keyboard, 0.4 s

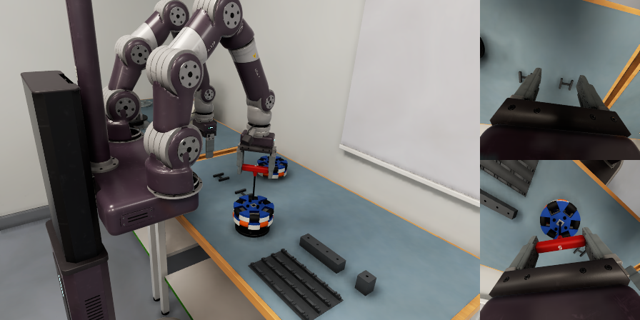R 66 456 941, -1 100 0, -98 -1 21, 83. L -115 506 1201, 0 100 0, -57 0 82, 70. Base. Camera 669, 2 41 91, 100 -4 0

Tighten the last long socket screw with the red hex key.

R> d5 s12 q50 x10
